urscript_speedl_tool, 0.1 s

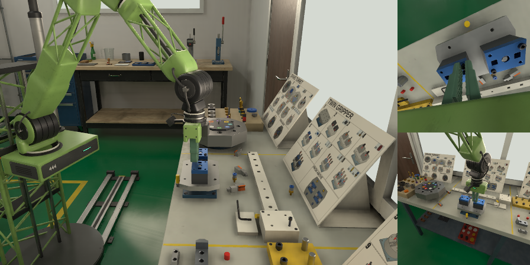R -13 425 869, 0 100 -1, 15 1 99, 9. Camera 535, 0 35 94, 100 0 0

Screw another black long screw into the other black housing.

speedl(in_tool([-0.002, 0.004, -0.010, 0.01, 0.07, -1.48]), a=5)
rq_move(200)
